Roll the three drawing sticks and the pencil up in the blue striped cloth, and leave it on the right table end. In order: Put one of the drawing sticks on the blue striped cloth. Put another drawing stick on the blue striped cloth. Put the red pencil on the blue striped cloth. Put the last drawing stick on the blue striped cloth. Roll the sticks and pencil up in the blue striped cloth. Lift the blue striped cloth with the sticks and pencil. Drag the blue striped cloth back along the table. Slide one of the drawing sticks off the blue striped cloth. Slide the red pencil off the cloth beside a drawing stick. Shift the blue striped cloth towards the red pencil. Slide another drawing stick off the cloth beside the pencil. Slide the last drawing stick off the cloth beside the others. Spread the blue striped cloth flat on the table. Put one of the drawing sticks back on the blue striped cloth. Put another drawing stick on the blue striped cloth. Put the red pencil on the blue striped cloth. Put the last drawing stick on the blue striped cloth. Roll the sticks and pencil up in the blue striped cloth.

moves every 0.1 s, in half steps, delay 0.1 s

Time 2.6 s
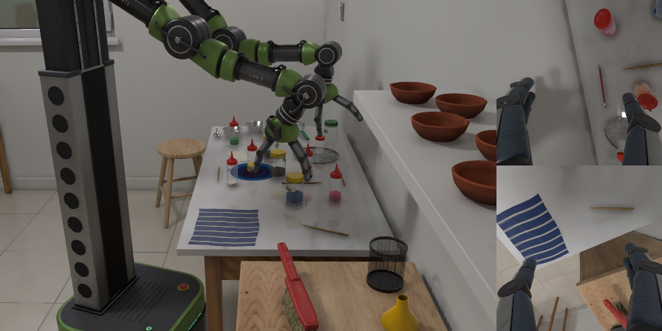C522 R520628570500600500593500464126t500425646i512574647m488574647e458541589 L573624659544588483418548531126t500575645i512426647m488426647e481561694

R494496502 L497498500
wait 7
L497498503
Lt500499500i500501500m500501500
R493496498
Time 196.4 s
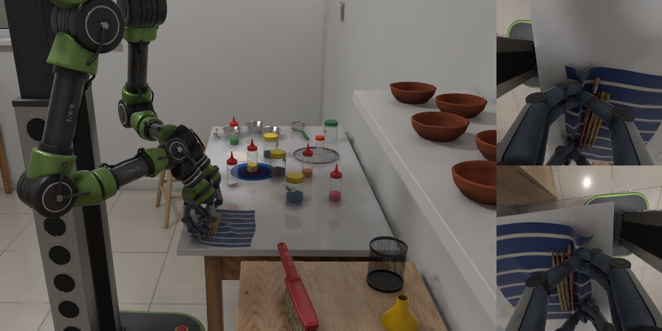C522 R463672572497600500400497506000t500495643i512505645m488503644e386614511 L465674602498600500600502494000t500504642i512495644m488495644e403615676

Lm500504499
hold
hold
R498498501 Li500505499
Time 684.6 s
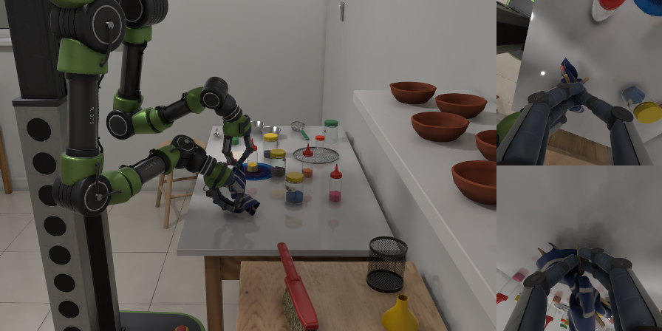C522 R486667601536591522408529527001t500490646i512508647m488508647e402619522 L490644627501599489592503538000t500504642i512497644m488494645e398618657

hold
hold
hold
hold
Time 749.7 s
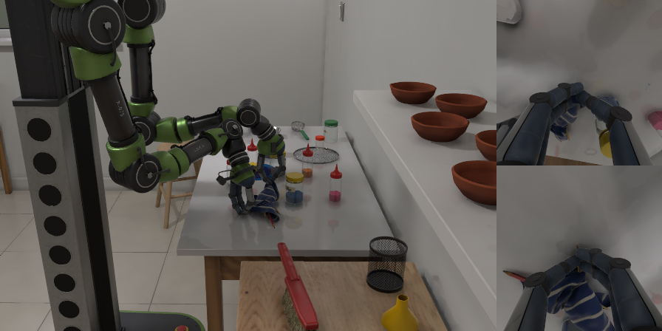C522 R493673605500600499439501579000t500493644i512504644m488507646e426619554 L516663639500600491598502518000t500503643i512497645m488494646e414621649

hold
hold
hold
hold
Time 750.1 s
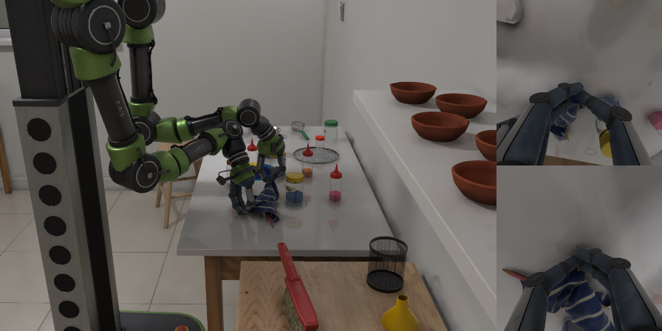C522 R493673605500600499439501579000t500493644i512504644m488507646e426619554 L516663638500600491598502518000t500503643i512497645m488494646e414621649

hold
hold
hold
hold
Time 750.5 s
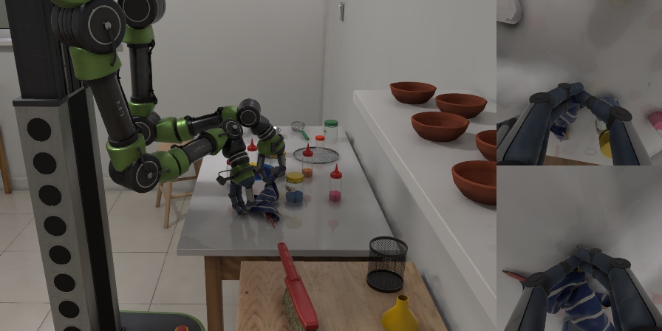C522 R493673605500600499439501579000t500493644i512504644m488507646e426619554 L516663639500600491598502518000t500503643i512497645m488494646e414621649

L500498503
L501498504
L505496509
L506496511502498499500
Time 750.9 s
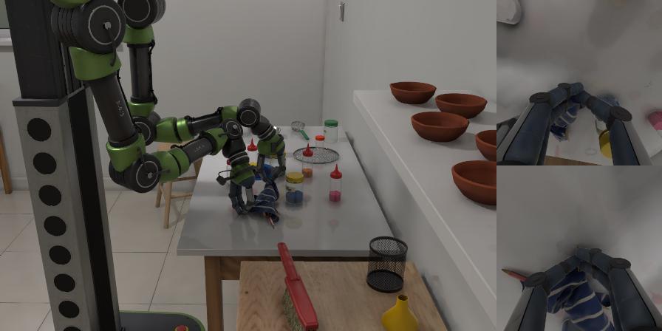C522 R493673605500600499439501579000t500493644i512504644m488507646e426619554 L516663639500600491598502518000t500503643i512497645m488494646e414621648

L507496512
L507496512
L507496512501498502500
L507498512501498502500
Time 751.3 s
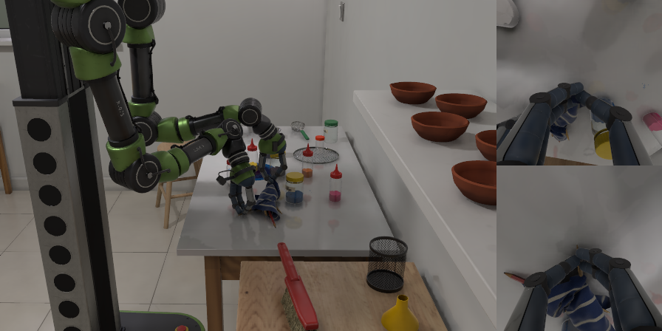C522 R493673605500600499439501579000t500493644i512504644m488507646e426619554 L517663641500600491598501519000t500503643i512497645m488494646e415621648

L505498512503498500500
L505498512
Rt500503499i500500501 L506496511502498499500
L506496511
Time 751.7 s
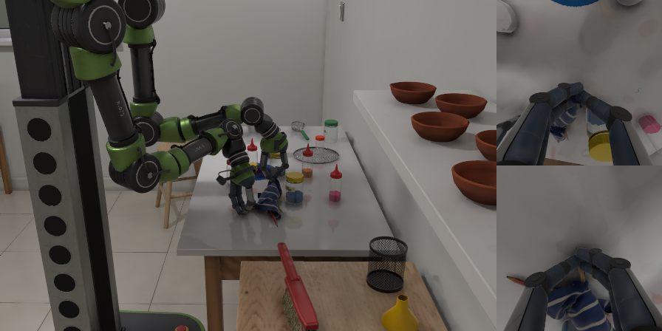C522 R493673605500600499439501579000t500493644i512504644m488507646e426619554 L519663643500600492598502520000t500503643i512497645m488494646e416621648

L506496511500498500500
L506496511501498502500
L506496511503498500500
L507496512503498500500
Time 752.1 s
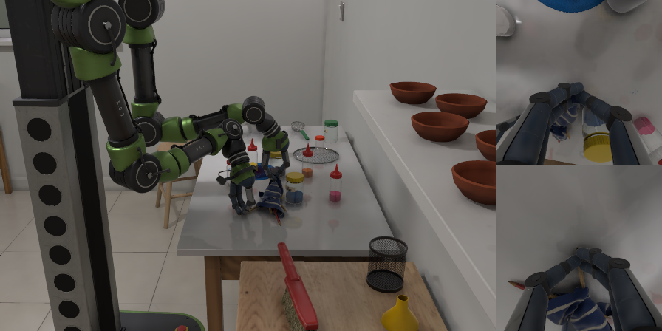C522 R493673605500600499439501579000t500494644i512504646m488507646e426619554 L520662645500600492598502521000t500503643i512497645m488494646e418621648

L506496513
L506496513500498500500
L505498512502498499500
L507498512502498499500
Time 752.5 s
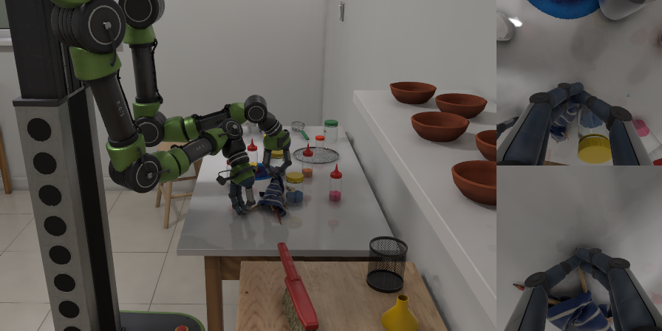C522 R493673605500600499439501579000t500494644i512504646m488507646e426619554 L521662647500600493598502522000t500503643i512497645m488494646e419621648

L506498511503498500500
L507498512
L506496511
L507496512500498500500
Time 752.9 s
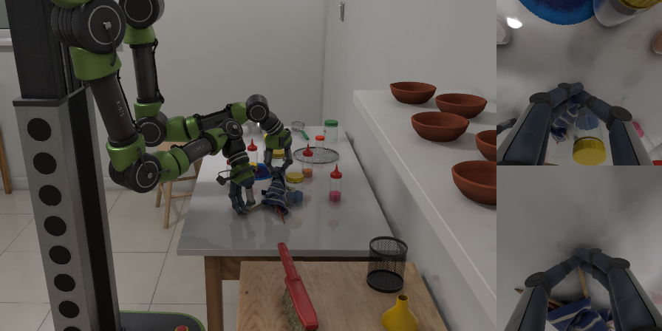C522 R493673605500600499439501579000t500494644i512504646m488507646e426619554 L523662649500600494597501523000t500503643i512497645m488494646e421621648

L506496511
L505498509502498499500
L504498505502498499500
hold
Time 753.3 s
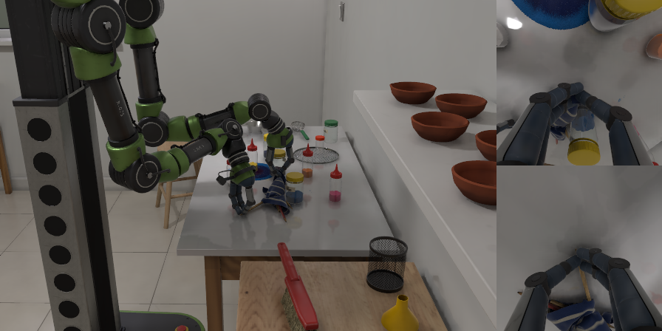C522 R493673605500600499439501579000t500494644i512504646m488507646e426619554 L524662651500600494597501524000t500503643i512497645m488494646e422621648

hold
hold
hold
hold
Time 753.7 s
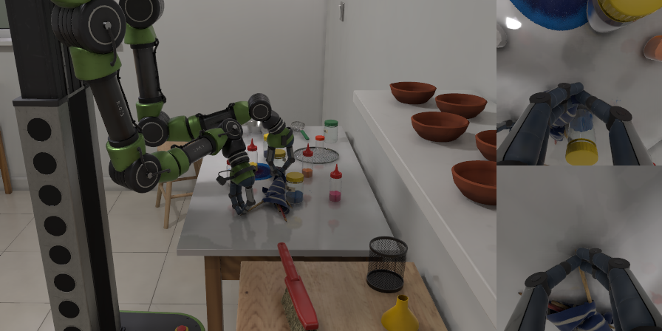C522 R493673605500600499439501579000t500494644i512504646m488507646e426619554 L524662652500600495597501525000t500503643i512497645m488494646e422621648

hold
hold
hold
hold
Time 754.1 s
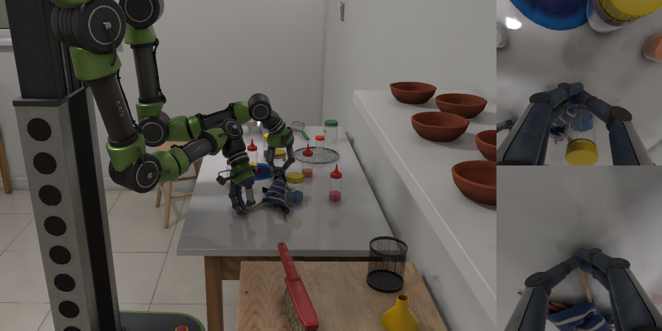C522 R493673605500600499439501579000t500494644i512504646m488507646e426619554 L524662652500600495597501525000t500503643i512497645m488494646e422621648

hold
hold
hold
hold
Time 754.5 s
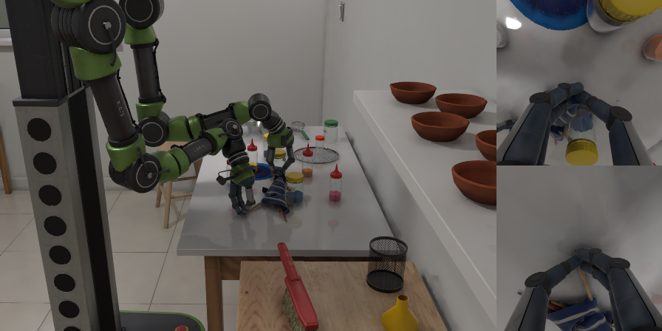C522 R493673605500600499439501579000t500494643i512504646m488507646e426619554 L524662652500600495597501525000t500503643i512497645m488494646e422621648

hold
hold
hold
hold
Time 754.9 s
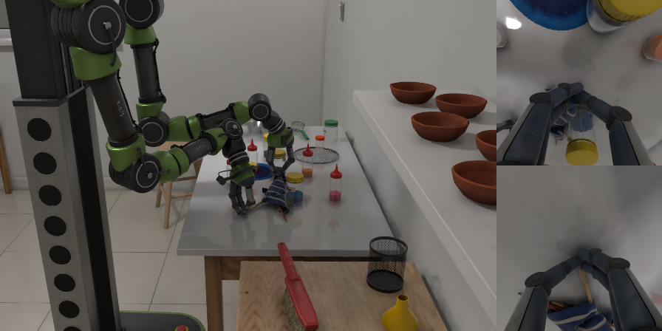C522 R493673605500600499439501579000t500494643i512504646m488507646e426619554 L524662652500600495597501525000t500503643i512497645m488494646e422621648

hold
hold
hold
hold
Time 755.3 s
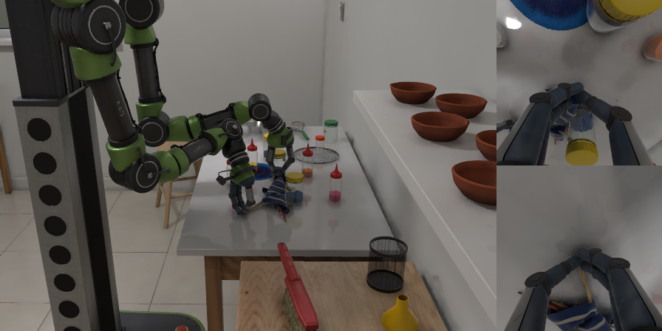C522 R493673605500600499439501579000t500494643i512504646m488507646e426619554 L524662652500600495597501525000t500503643i512497645m488494646e422621648

hold
hold
hold
hold
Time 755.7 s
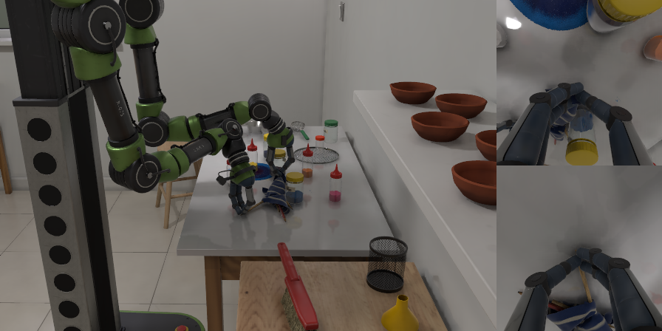C522 R493673605500600499439501579000t500494643i512504646m488507646e426619554 L524662652500600495597501525000t500503643i512497645m488494646e422621648

hold
hold
hold
hold
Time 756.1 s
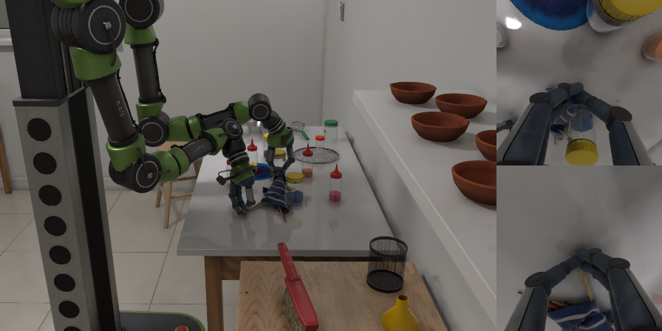C522 R493673605500600499439501579000t500495643i512504646m488507646e426619554 L524662652500600495597501525000t500503643i512497645m488494646e422621648

hold
hold
hold
hold
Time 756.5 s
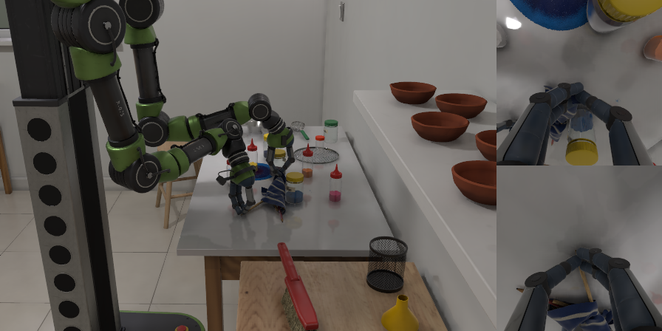C522 R493673605500600499439501579000t500495643i512504646m488507646e426619554 L524662652500600495597501525000t500503643i512497645m488494646e422621648

hold
hold
hold
hold
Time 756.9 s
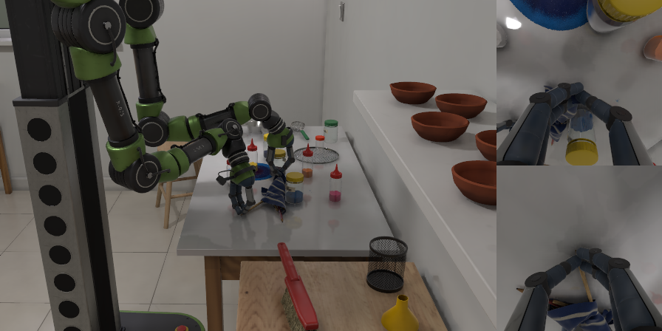C522 R493673605500600499439501579000t500495643i512504646m488507646e426619554 L524662652500600495597501525000t500503643i512497645m488494646e422621648

hold
hold
hold
hold
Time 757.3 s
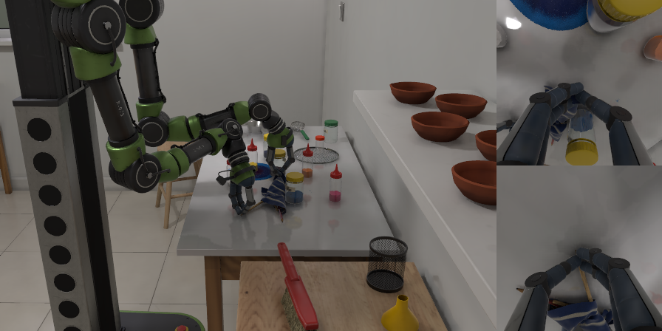C522 R493673605500600499439501579000t500495643i512504646m488507646e426619554 L524662652500600495597501525000t500503643i512497645m488494646e422621648

hold
hold
hold
hold
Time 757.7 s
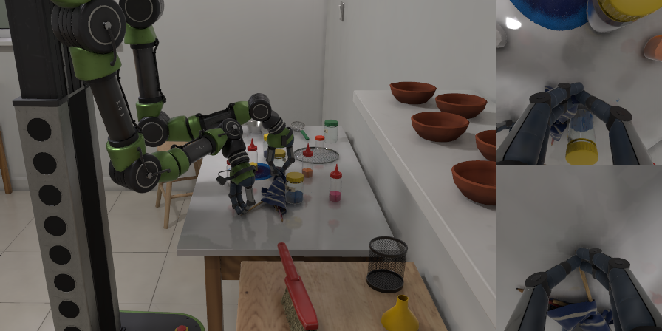C522 R493673605500600499439501579000t500495643i512504646m488507646e426619554 L524662652500600495597501525000t500503643i512497645m488494646e422621648

hold
hold
hold
hold
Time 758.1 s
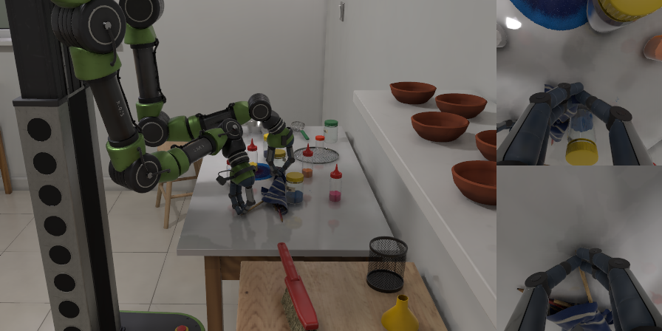C522 R493673605500600499439501579000t500495643i512504646m488507646e426619554 L524662652500600495597501525000t500503643i512497645m488494646e422621648

hold
hold
hold
hold
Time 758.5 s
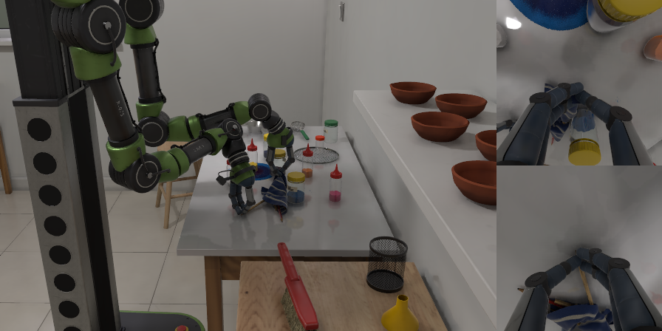C522 R493673605500600499439501579000t500495643i512504646m488507646e426619554 L524662652500600495597501525000t500503643i512497645m488494646e422621648

hold
hold
hold
hold
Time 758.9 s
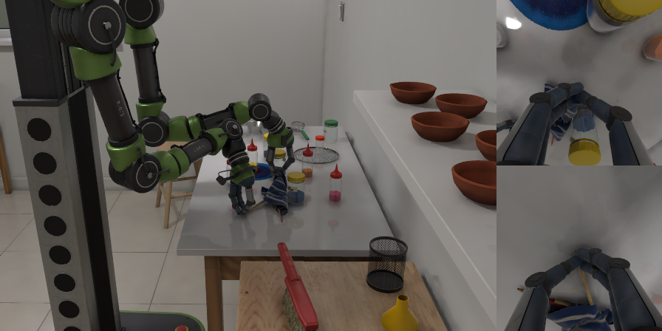C522 R493673605500600499439501579000t500495643i512504646m488507646e426619554 L524662652500600495597501525000t500503643i512497645m488494646e422621648

hold
hold
hold
hold
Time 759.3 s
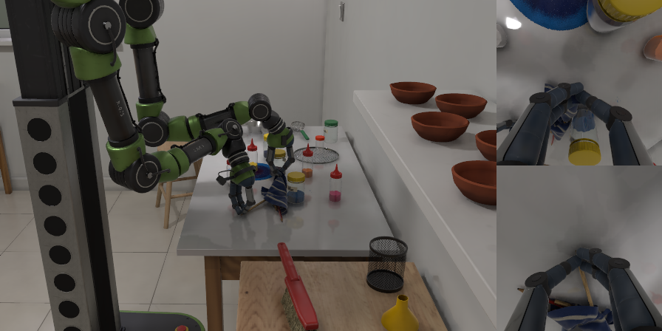C522 R493673605500600499439501579000t500495643i512504646m488507646e426619554 L524662652500600495597501525000t500503643i512497645m488494646e422621648

hold
hold
hold
hold
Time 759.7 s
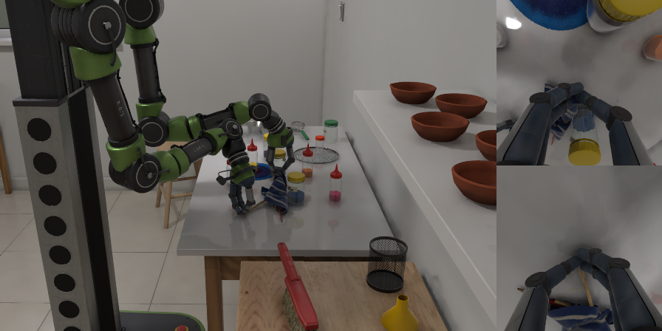C522 R493673605500600499439501579000t500495643i512504646m488507646e426619554 L524662652500600495597501525000t500503643i512497645m488494646e422621648

hold
hold
hold
hold
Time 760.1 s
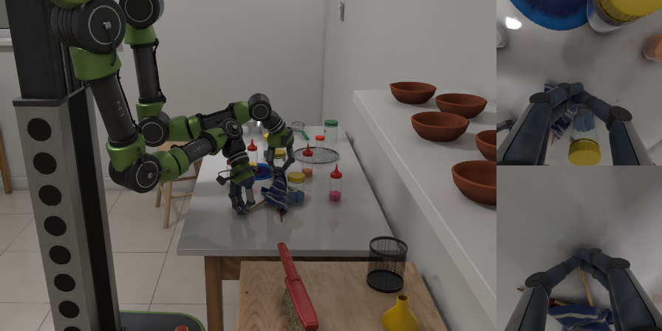C522 R493673605500600499439501579000t500495643i512504646m488507646e426619554 L524662652500600495597501525000t500503643i512497645m488494646e422621648

hold
hold
hold
L500496500
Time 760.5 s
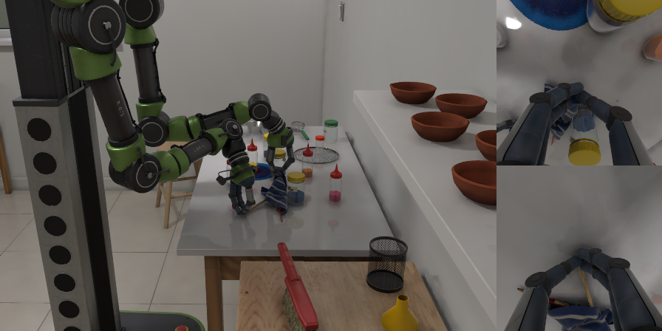C522 R493673605500600499439501579000t500495643i512504646m488507646e426619554 L524662652500600495597501525000t500503643i512497645m488494646e422621648

L501492502500498500500
L504490505501496502500
L504490507503494500500
L504490507503494500500
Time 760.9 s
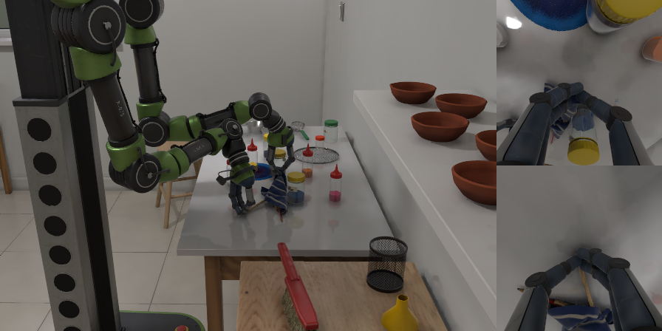C522 R493673605500600499439501579000t500495643i512504646m488507646e426619554 L525661652500600495597501526000t500503643i512497645m488494646e423621648

L504490507503494500500
L504490507503494500500
L504490507502494499500
L504488507502494499500
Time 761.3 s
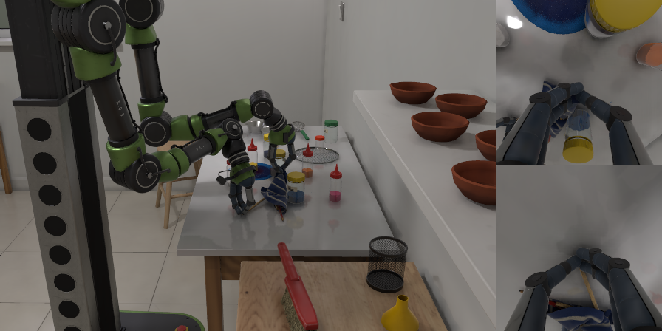C522 R493673605500600499439501579000t500494644i512504646m488506645e426619554 L526659654500600497596501530000t500503643i512497645m488494646e424621648

L505488509502494499500
L505488509503494500500
L504490507503494500500
L504488507501494502500
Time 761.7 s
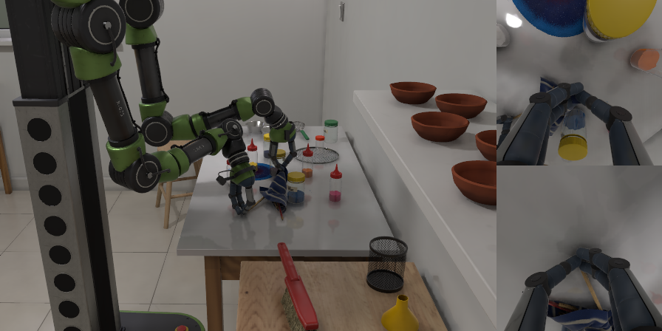C522 R493673605500600499439501579000t500494644i512504645m488506645e426619554 L526658655501600497594500533000t500503643i512497645m488494646e425621648

L504488507501494502500
Rt500503499i500499499m500498499 L505488509503494500500
Ri500498499m500497499 L504490507503494500500
Rt500504498i500497499 L504490507502494499500
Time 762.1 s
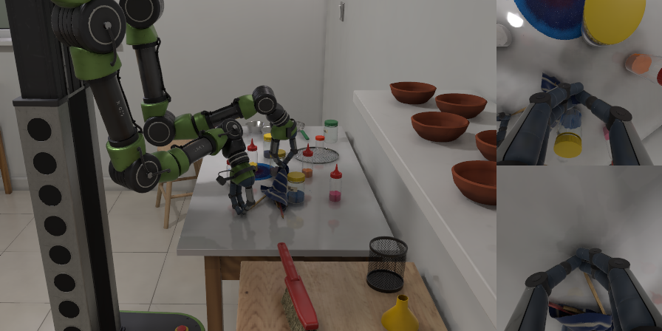C522 R493673605500600499439500579000t500495644i512504645m488506645e426619554 L527656657500600498593501536000t500503643i512497645m488494646e427621648

Rt500504498m500496499 L504490507502494499500
Rt500505498i500496499 L504488507503494500500
Rt500506497i500496498m500496498 L505490506
R499504498i500495498m500495498
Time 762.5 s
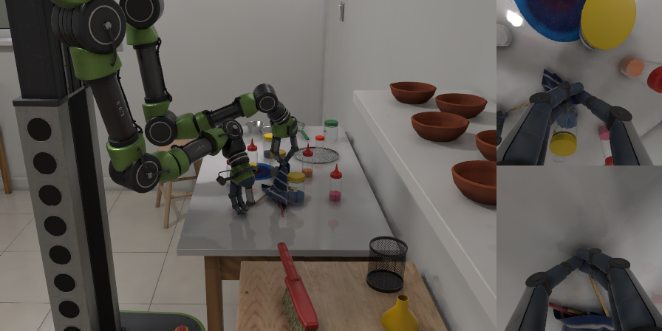C522 R493674605500600499439500579000t500496643i512504645m488504645e426619554 L528654658500600500592500540000t500503643i512497645m488494646e429621648

Rt500507497i500494498 L501496502500498500500
Rt500508497i500494498m500494498
Rt500508496i500493497
Rt500509495m500493497
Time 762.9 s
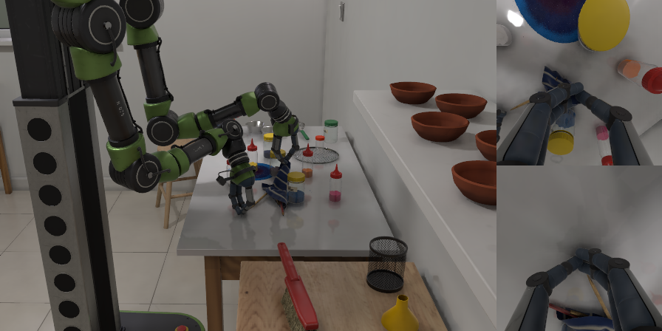C522 R493674605500600499439500579000t500497643i512503645m488504645e426619554 L529654659500600500591500541000t500503643i512497645m488494646e430621648

Rt500510495i500492497m500492497
Ri500491496m500492496
Rt500511494m500491496
R499500498i500490496
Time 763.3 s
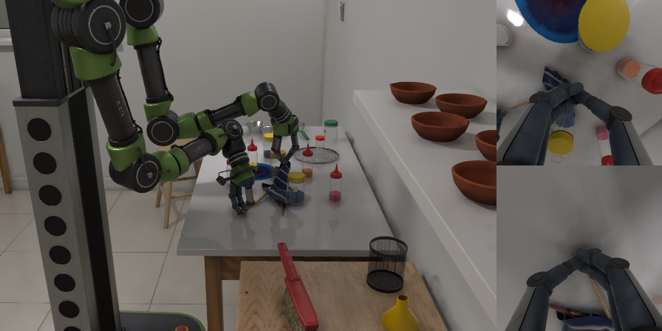C522 R493674605500600499439500579000t500497643i512503645m488503644e426619554 L529653659500600500591500541000t500503643i512497645m488494646e430621648

Rt500512493i500490495m500490495
Rt500513493i500489495
Rm500489495
Rt500514492i500488494
